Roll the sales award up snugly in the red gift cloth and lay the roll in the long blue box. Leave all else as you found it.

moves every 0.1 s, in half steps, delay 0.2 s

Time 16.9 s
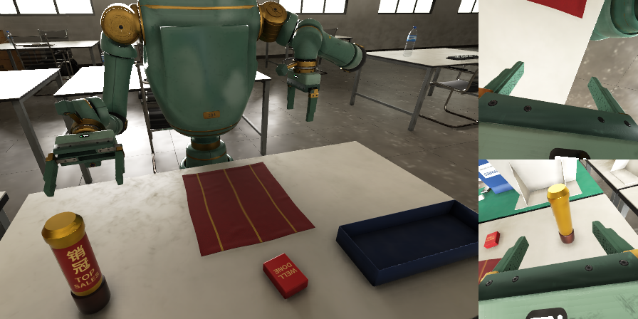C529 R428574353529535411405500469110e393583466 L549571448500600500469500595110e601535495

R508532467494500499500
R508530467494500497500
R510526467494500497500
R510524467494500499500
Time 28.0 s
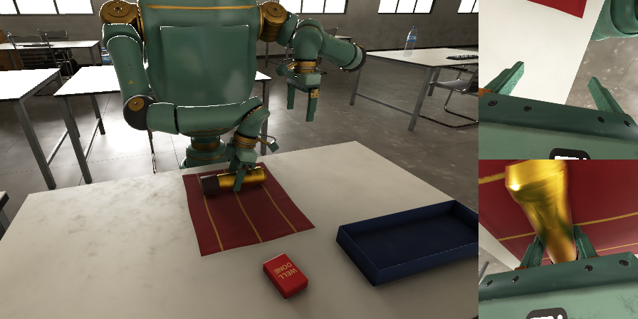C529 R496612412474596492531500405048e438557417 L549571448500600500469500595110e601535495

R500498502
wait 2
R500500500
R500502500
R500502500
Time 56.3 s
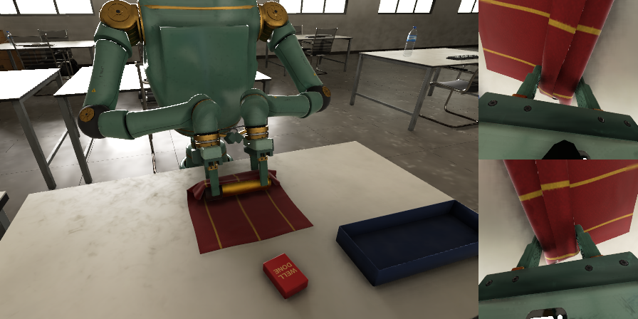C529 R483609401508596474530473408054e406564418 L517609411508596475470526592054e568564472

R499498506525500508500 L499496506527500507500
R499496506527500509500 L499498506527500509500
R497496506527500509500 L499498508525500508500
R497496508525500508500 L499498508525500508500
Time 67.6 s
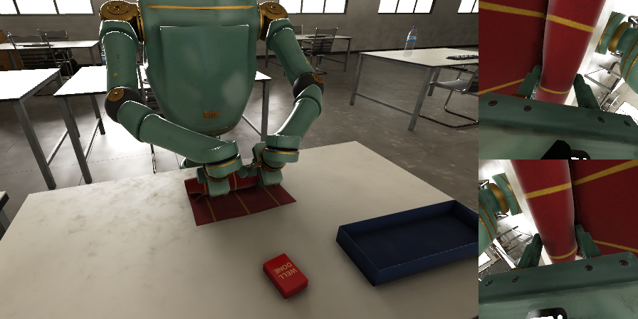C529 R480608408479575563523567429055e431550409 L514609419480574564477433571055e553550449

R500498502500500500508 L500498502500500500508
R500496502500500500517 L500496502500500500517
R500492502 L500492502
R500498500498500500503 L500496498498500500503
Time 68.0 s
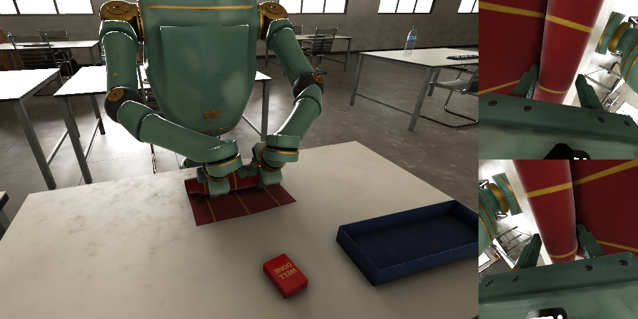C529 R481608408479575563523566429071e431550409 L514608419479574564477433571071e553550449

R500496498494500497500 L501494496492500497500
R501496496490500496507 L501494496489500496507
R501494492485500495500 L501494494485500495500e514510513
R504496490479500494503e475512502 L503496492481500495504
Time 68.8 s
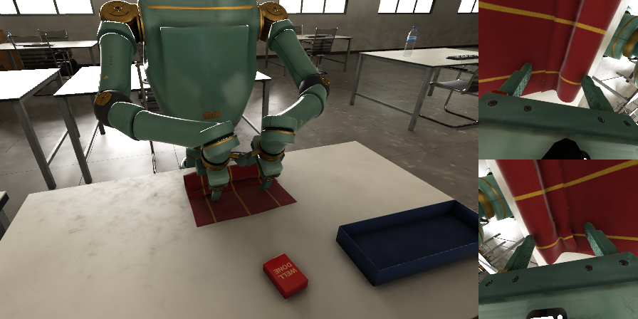C529 R481607406484587547527549417085e424552409 L515606417485587548473450582086e559552453

R497502504471500491500 L499500504471500491500
R497506506469500491505 L499502504469500491504
R497512506467500490500 L499506504469500491500
R497516504467500490497 L501512504469500491497
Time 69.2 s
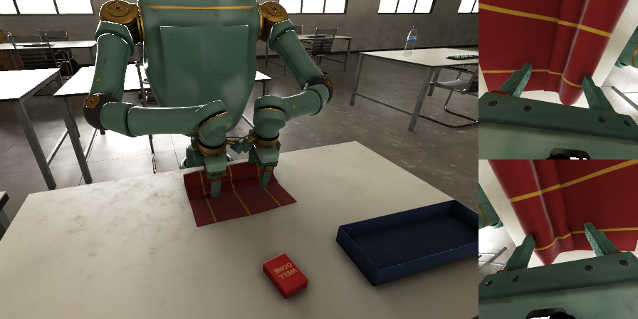C529 R481605406491596526530528409087e417554410 L515605417492596527470472591088e564555458

R498524502467500490496e472534530 L502518502468500488500e504532537
R498530502465500490500e474540534 L502526500468500488500
R498538500463502490500 L502534498466500488500
R503504494502500500500 L503504494502500500500
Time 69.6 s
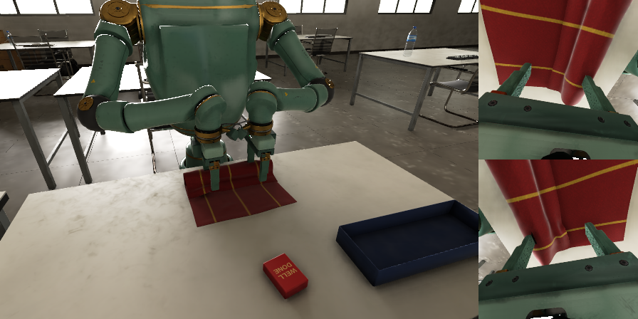C529 R481603407498600506532507405087e411557412 L514603418498600506470494595088e567557463

R503506492510500504500 L504506490508500503500
hold
hold
R497502504
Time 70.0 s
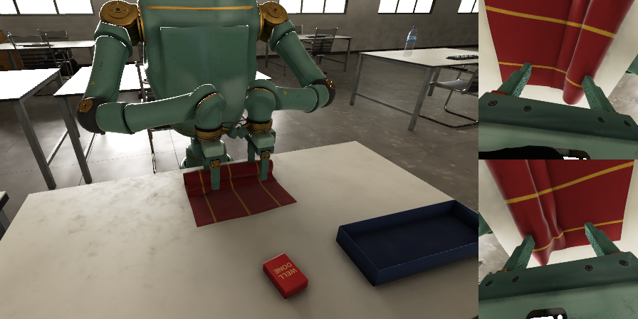C529 R481602407497600506532506405087e411557412 L515603417498600506470494595088e568558463

hold
L500504498
hold
hold
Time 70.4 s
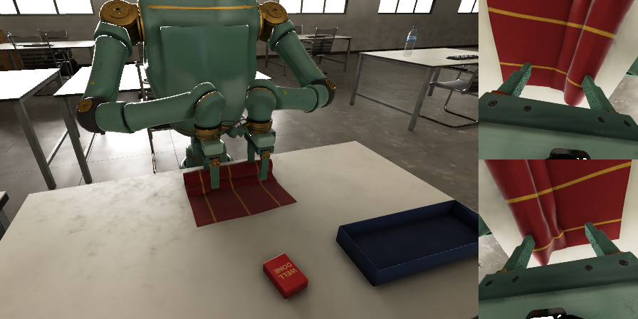C529 R481602407498600504532504405087e410557412 L515603417499600504470496595088e568558464

R500502500 L500502502
R500498500 L500498502
R498494500 L500494502
R498488500498500500505 L500488502500500500505
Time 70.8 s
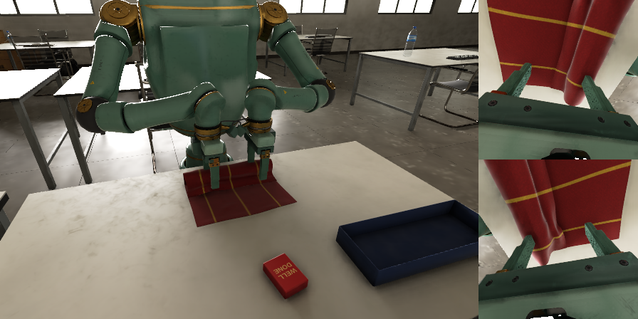C529 R481602407498600503532504405087e410557412 L514602417499600503470497595088e568558464

R499488504 L499488504
R501492508502500500500 L499492504
R500494510 L497492508502500500500
R498494514502500500505 L492492513504498501504
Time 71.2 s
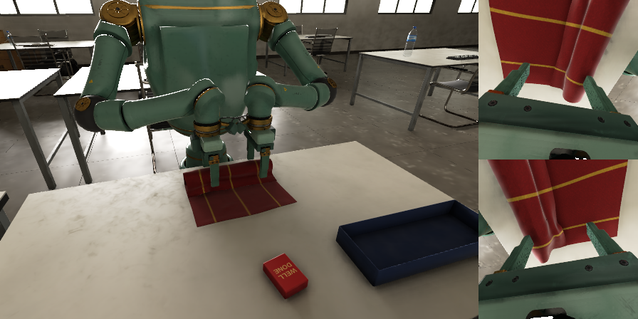C529 R481600407499600502532503405092e410556411 L514600418499600503470497595093e569557464

R497494518504500501500 L491494517504498501500
R496496522506502503503 L490496521504500501503
R496498522506502503500 L490498523504500501500
R494500523506500501500 L490500521506498501500
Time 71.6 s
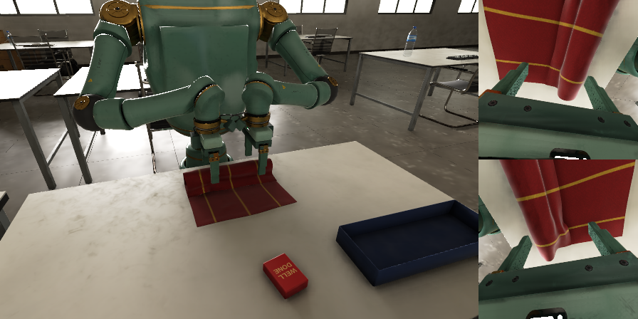C529 R481599411498600505531505405100e410555410 L513599421498600505469494595100e569556463

R492504523506500501500 L492502521508500501500
R494508523506500503500 L492508521508500501500
R497512520508500503500 L493512519506500503500e494512511
R497516516508500501500 L495516517506500503500
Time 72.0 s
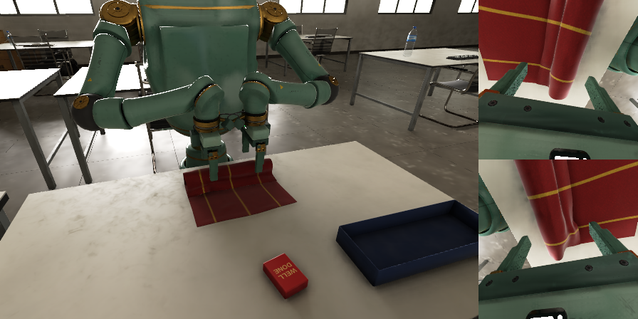C529 R479599415497600509531510405100e409555410 L511599425498599510469490595100e570555463

R496518511506500501500 L496518513508500503500
R497518508506500503500 L498518510508500501500
R497518506508500503500 L499518506506500501500
R499520506508500501500e502516514 L499522506506500503500
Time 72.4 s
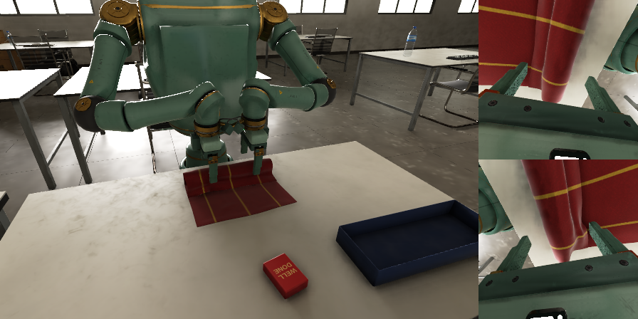C529 R479603418495599514530515406100e409556412 L510603428495599515469484594100e569557465

R499520504506500501500e502518514 L497522506506500503500
R498520502504500501500 L497520504506500501500
R500516502504500501500 L500516502504500501500
R500510502 L500510500502500500500
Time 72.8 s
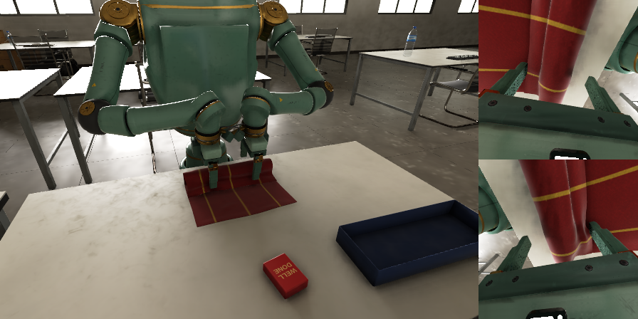C529 R478607419493598519530520407100e410559414 L509608430494598519470480593100e567560466

R500506502 L500506500
hold
hold
R500498502502500500500 L500498502502500502500
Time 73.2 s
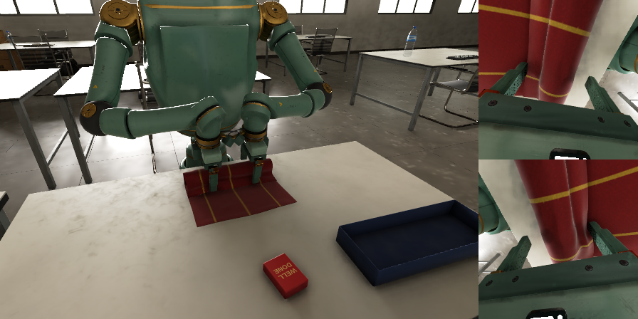C529 R478610419493598521530522407100e410561415 L510610430494598521470478593100e566561467

R500496502510500504500 L499496504511500504500
R499496504517500507496 L499494504519500507496
R499498504517500507500 L500496502517500507500
R500498502515500505496 L499498504515500505496
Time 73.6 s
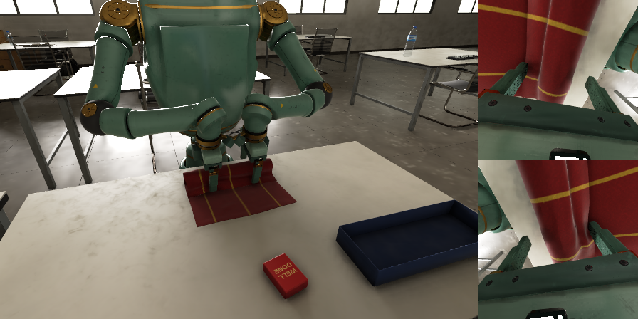C529 R478609420491596525530527408099e411560415 L509609430492596526470472591100e566560466

R500498502513500504500 L499500504513500504500
R500498502513500504496 L500500502511500504496
R500500502513500504500 L500500502513500504500
R498500500511500504496 L500500502513500504496
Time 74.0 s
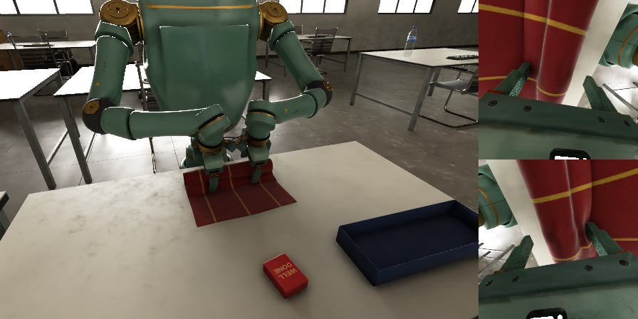C529 R478609420487592536528539412088e413558413 L509609431487592537472461588088e566559463

R498500502511500504500 L500500502511500504500
R500500502510500502496 L500500502510500502496
R500500502508500501500 L500502502508500501500
R500500502508500503496 L500502502508500503496
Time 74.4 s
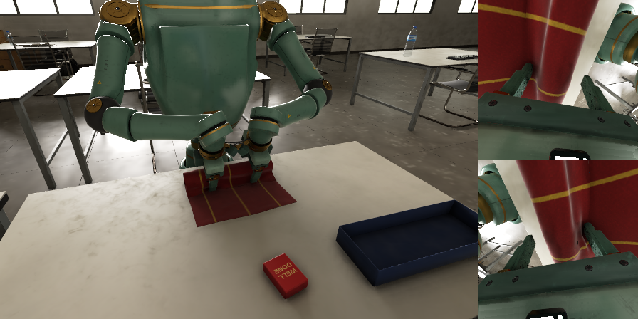C529 R478609420484588544527547416080e416557412 L509609431485588545473452584080e564558461

R500500502506500503500
R500500500502500500496 L500502502502500500496
hold
R500500502500500500496 L500500502502500500496
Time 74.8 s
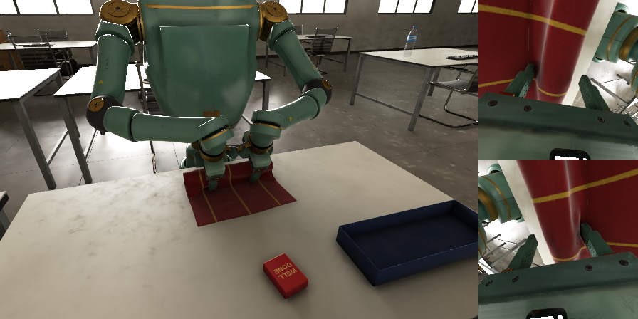C529 R478609420483586548526551418071e417556412 L509609431484586549474449582072e564557460

hold
R500500502500500500496 L500500502500502500496
hold
R498500500500500500495 L500500500500500500496
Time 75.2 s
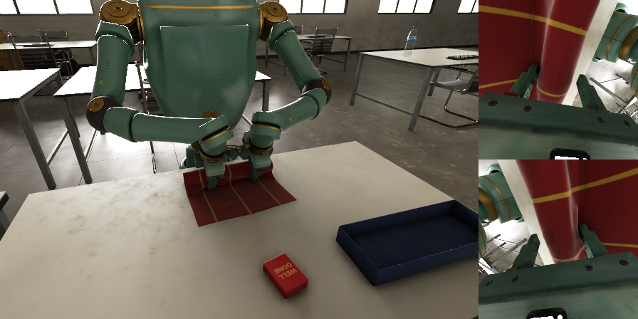C529 R478609420483586548527551418063e417557412 L509610431484585550474448581064e563557460

L500500500
R500498500
R500498502500500500496 L500498502500500500496
Le497506504
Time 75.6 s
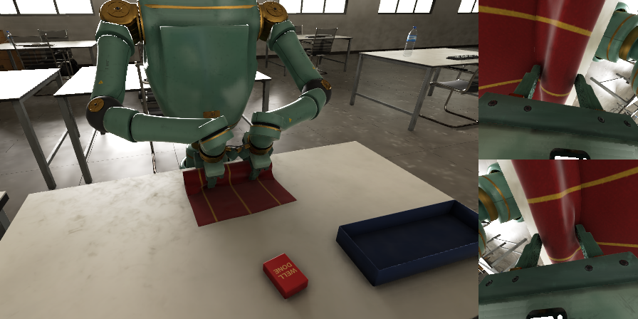C529 R478609420483586549527551418059e417557412 L509610431484585550474448581060e563557460

R500500500500500500496 L500498500500500500496
hold
R500500500500500500496 L500500500500500500496
hold
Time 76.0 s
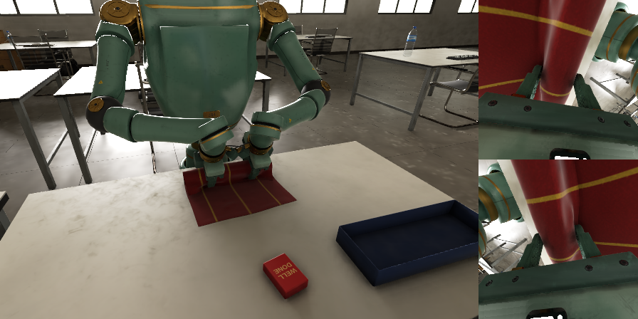C529 R478609420483586549527551418054e417557412 L509610431484585550474448581056e563558460

hold
R500498500502500500500 L500496500502500500500
R500494500506500503500 L500494500506500501500
R502492500510500504500 L500492500510500504500
R502490498513500504500 L500490498513500504500
R502490498517502505500 L501490496515500505500
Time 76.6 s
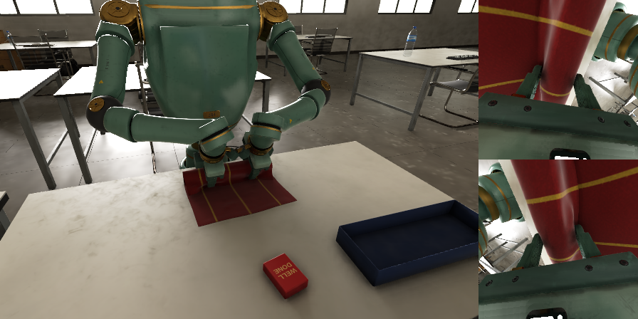C529 R478609420482585550526553419054e417556411 L509609431483584552474446580055e563557460

R503492496519502505500 L501490496519500505500
R501494496519500505500 L500494498519500507500
R501496496519500507500 L501496496519500507500
R501498496517500507500 L500500498517500505500
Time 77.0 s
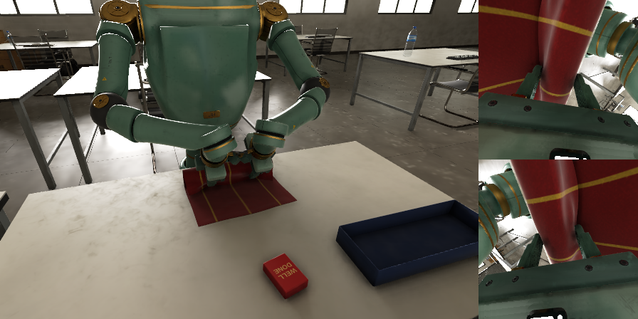C529 R478608419480577560524564427055e421554410 L510608430480576562477435573055e560555456

R500502498515500505500 L500502498513500504500
R500502498511500504500 L500502498510500504500
R500500500508500503500 L500500498508500501500
L500500500
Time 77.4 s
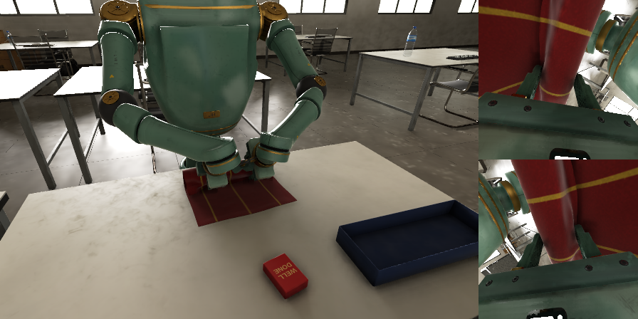C529 R478607419476567570521574436055e427552410 L510608429477567571480425563055e556553452

hold
hold
L500498500500500500500
hold
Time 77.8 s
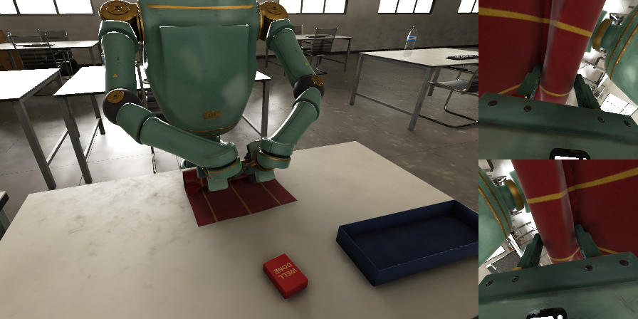C529 R478608418475565572520576438055e429552410 L510608429476564573480423561055e554552451

R500498502500500500514
R500496502500500500508
R500496500500500500511
R500498500496500497500
R498498498488500498505
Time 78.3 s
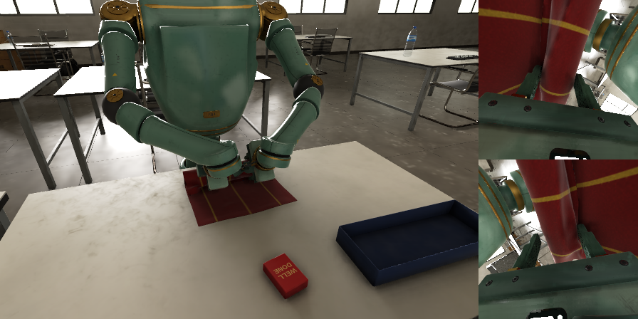C529 R478607419475565572520576438063e429551410 L510608429476564573480423561055e554552451

R500498498487500496500
R501498496487500496505
R501498496483500495500e481508505
R501498494477500492500e475512506
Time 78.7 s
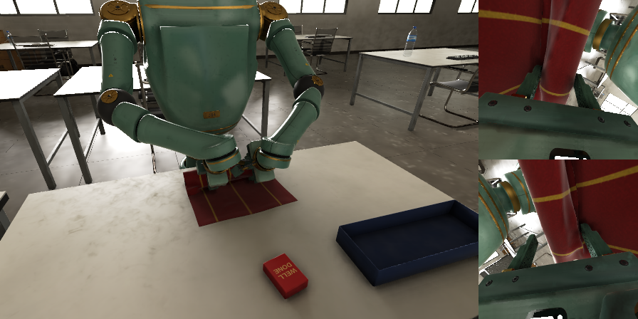C529 R479606418477570567522571433079e426552409 L510608429476564573480423561055e554552451

R499500494471500491500
R501500496467500490500
R500500498465500490500
R500502502467500490504
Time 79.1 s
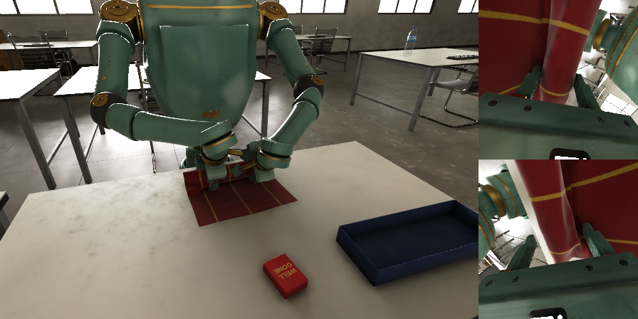C529 R479606417482583553525556421079e421553410 L510608429476564573480423561055e554552451

R499500504468500488500
R499500504466500488497
R497500504465500490500e475520516
R499500504465500490500
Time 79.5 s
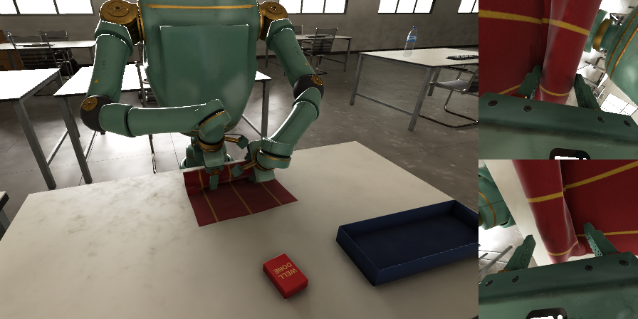C529 R479606417490595530529531410083e414556411 L510608429476564573480423561055e554552451

R500500502465500490500
R500502502465498490500
R500502502467498490500
R500502500465500490500
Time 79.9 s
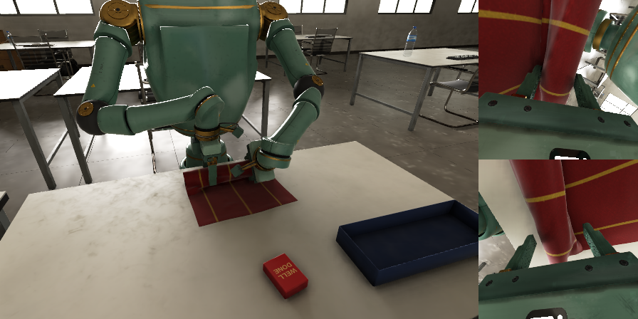C529 R479606417498600503530504405081e408560415 L510608429476564573480423561055e554552451

R500502500466500488500
R500502500468500488500
R500502500469500491500
R500502500473500491496
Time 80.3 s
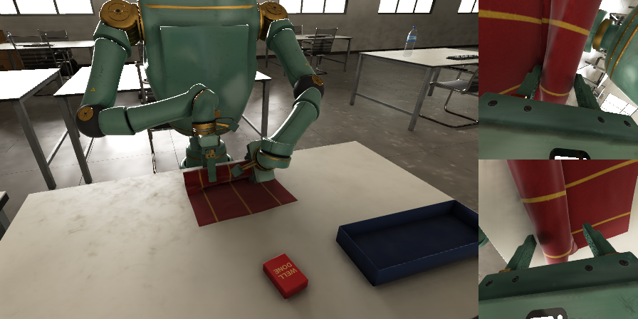C529 R479607417506597478530477407081e405563418 L510608429476564573480423561055e554552451

R500502500475500492500
R500502500475500494496
R500502500477500494500
R502500500479500492496
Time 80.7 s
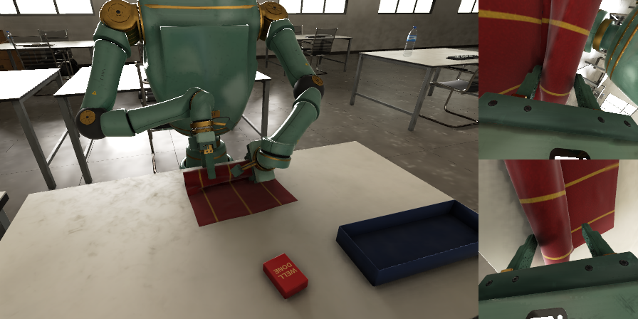C529 R479607417513590458527457414072e402566422 L510608429476564573480423561055e554552451

R500500500481500493500
R500500498483500495496 L500498502
R500500498488500498500
R500500500492500499496
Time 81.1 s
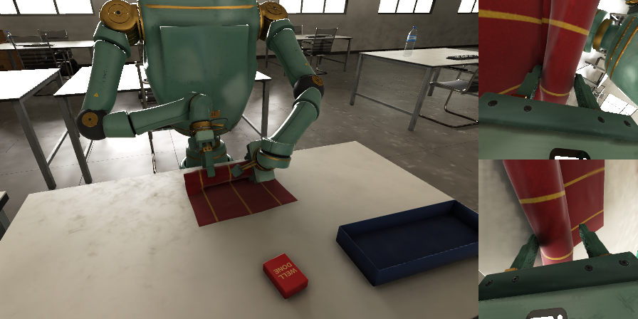C529 R479608417517582445525443422064e401568425 L510608429476564573480423561055e554552451

hold
R500498500498500500496
R500498500
R500498500500500500496
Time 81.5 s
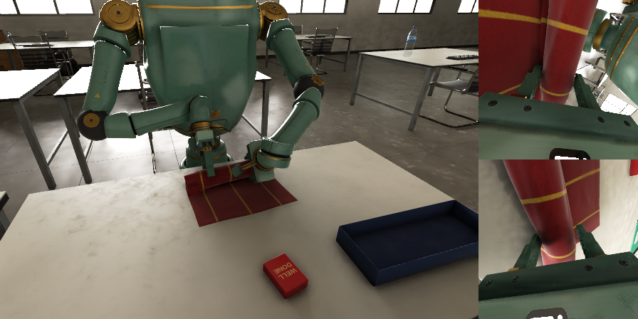C529 R479608417518579441524439425057e401569425 L510608429476564573480423561055e554552451

L500498500500502500514
R500498500500500498496 L500496502500502500508
L500494502498500502514
R500500500500500500496 L500498502494500499500
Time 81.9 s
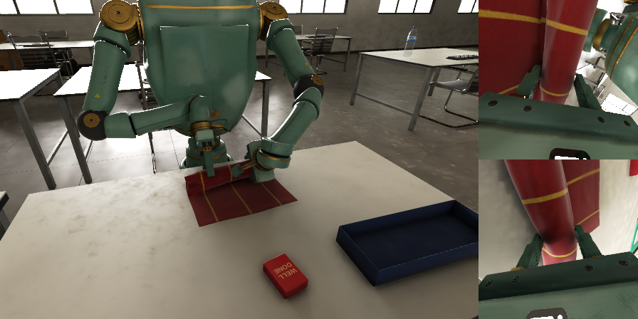C529 R479608417518579441524438425055e401569425 L510607429476564573481423561066e554552451

L502498500490500496504
L500496498489500496500
L500498498489500496505
L501498496485500495500
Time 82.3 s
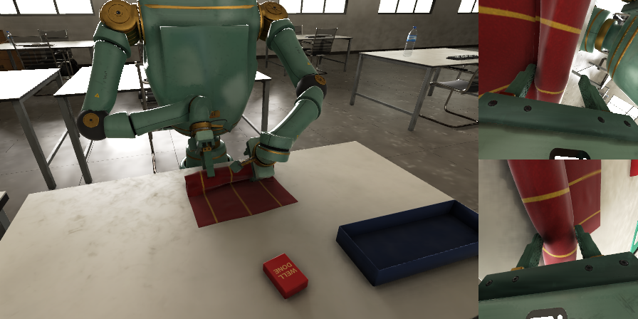C529 R479608417518579441525439425055e401568425 L510607429478568570479427565075e557552452

L503498494477500494500
L503498494471500491500
L503500496469500491500e520516528
L500500498467500490500
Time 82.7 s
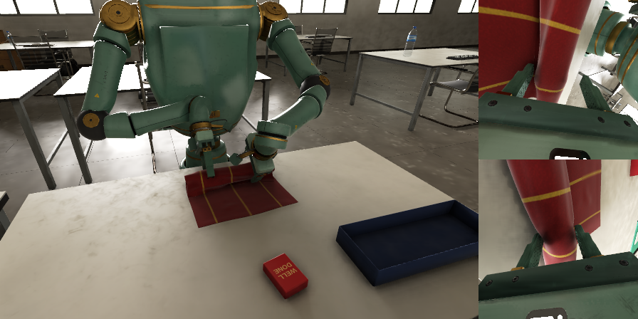C529 R479608416518579441524439425055e401568425 L510606428481578559476438575080e560553454

L498502500465500490504
L500502502466500488500
L497500504466500488500
L497500506465500490497
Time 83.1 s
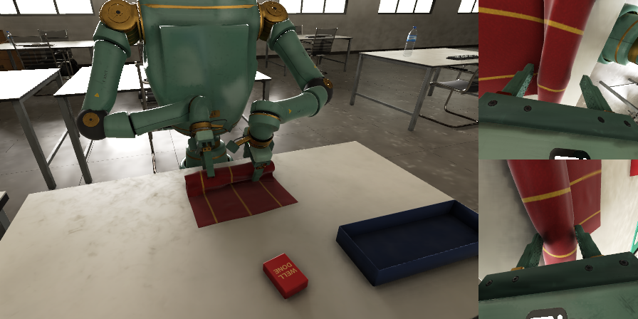C529 R479608417518579441524439425055e401568425 L510607427488592537472461588084e565556460

L499500504465500490500
L500500502465500490500e507522530
L500502500467500490500e503522529
L500502500468500488500e501520529
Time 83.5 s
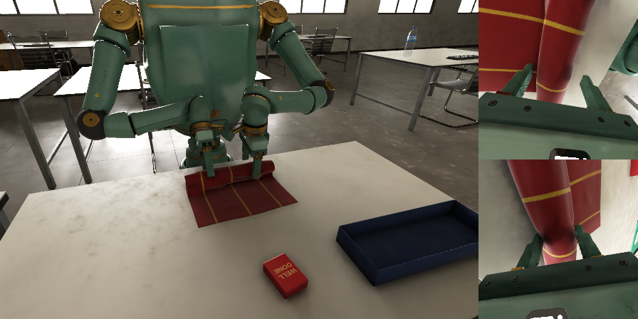C529 R479608417518579441524439425055e401568425 L510607428496599511470488595081e568559466

L500502500466500488500
L500502500465500490500
L500504500465500490500
L500502500469500491500
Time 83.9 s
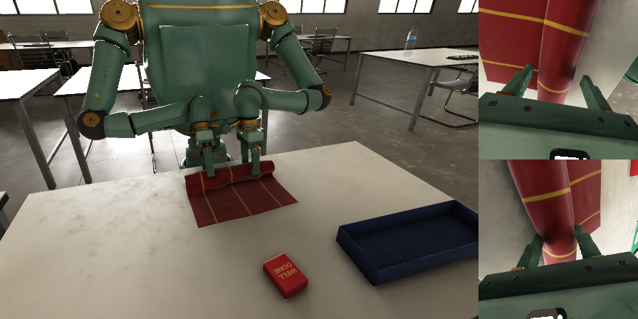C529 R479608417518579441524439425055e401568425 L510607427505599486470515594081e568564473

L500500500473500491496
L500502500475500492500
L500502500475500492496
L500502500477500492500
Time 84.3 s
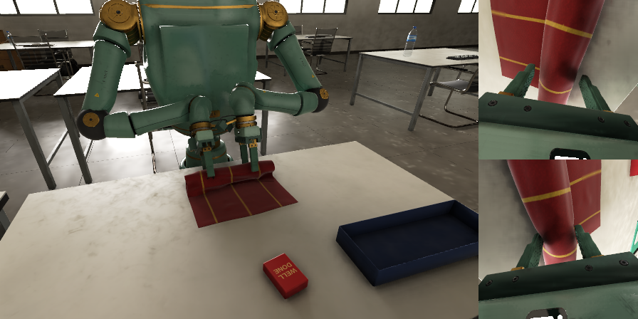C529 R479608417518579441524439425055e401568425 L510608427511593464471538588077e568567478

L500500500477500492496
L500500498481500495500
L500500500485500495496
L500500500489500496500
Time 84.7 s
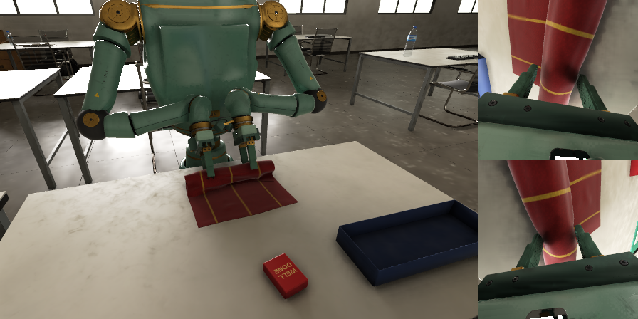C529 R479608417518579441524439425055e401568425 L510608427517584449474554580069e568569481

L500500500490500496496
hold
L500500500498500500496
hold
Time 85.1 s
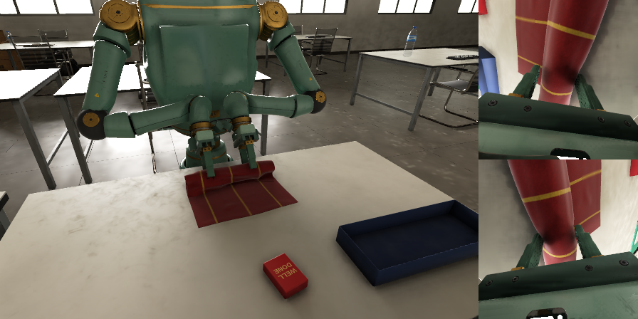C529 R479608417518579441524439425055e401568425 L510608427519579442476561575061e568569483

L500498500500500500496
hold
R500498500502500500500 L500498500504500501496
R500498500506500503500 L500500500508500503500
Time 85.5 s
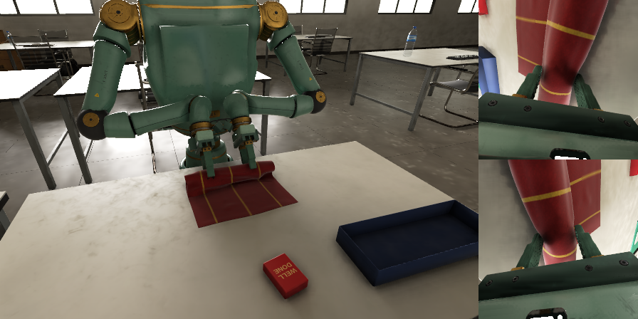C529 R479608416518579441524439425055e401568425 L510608427519579442476561575054e568569483

R500498500511500504500 L500500500511500504496
R500500500517500505500 L502500500519500505500
R500500498525500508500 L502502498525500508505
R501500496529500509500 L503504496529500509500e502490478
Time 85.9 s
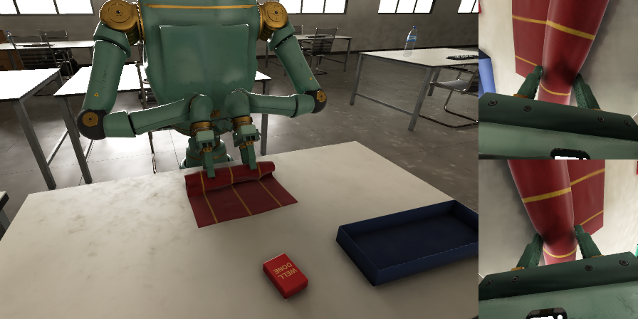C529 R479608416516583447525444421055e401568425 L511608427517583447474555579053e568569482

R500502498531500509500 L502504498531498509500e500488476
R500502498531500509500 L500506500533498510500
R500502500530500511500 L500506500533498510500
R500502500532500512500 L500506500532500512500
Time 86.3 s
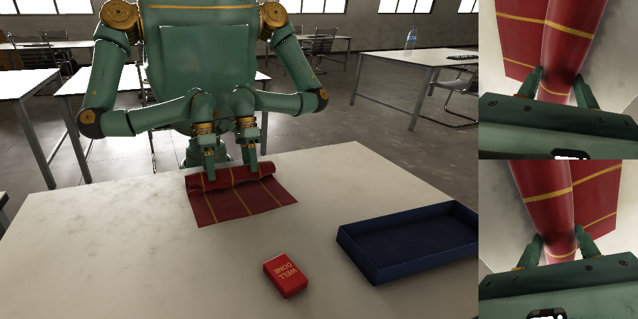C529 R479608415510593465528464411055e403566422 L511608426511593466472536589053e568567478

R500500498533500510500 L500506498532500512500
R500500498531500509500 L500508500533500510500
R501500496531500509500 L500506500533500510500
R500502498531500509500 L500506500532500512500
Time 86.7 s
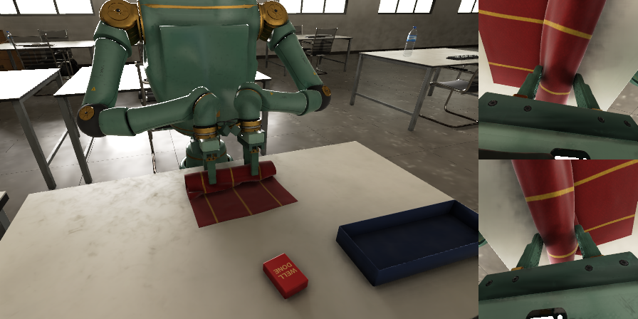C529 R480608415503599488530488405055e406563418 L511608425504599489470512595053e568564473

R500502498531500509500 L500506500532500512500
R502500498533500510500 L502506500533498510500
R502500498531500509500 L502506500533500510500
R500498498531500509500 L502506500530500511500
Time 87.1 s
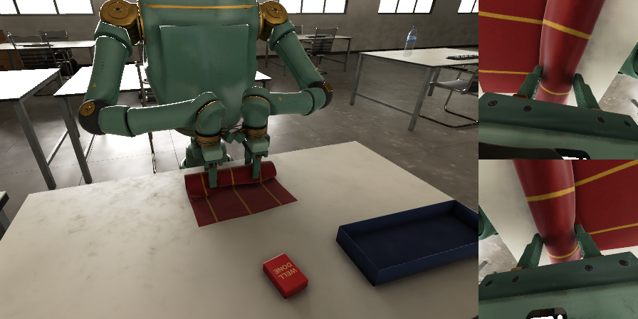C529 R480609414495599511530512406055e410560415 L511608424496599512470487594053e567560467

R500498498531500509500 L502504502530500511500
R501498496531500509500 L502504502531500509500
R499496496530500511500 L502504502531500509500
R499496496530500511505 L502502500531500509500
